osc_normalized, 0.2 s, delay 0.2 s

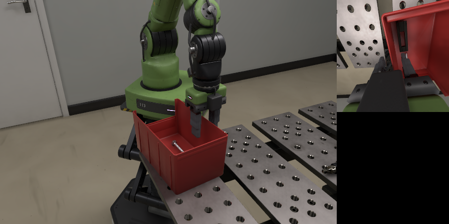R 255 234 890, 0 0 -100, 79 -61 0, 46. Camera 893 409 1313, -80 -35 -49, -39 92 -3

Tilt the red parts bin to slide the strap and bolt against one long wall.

[0.000, 0.000, 0.000, 0.000, 0.000, 0.000, 0.03]
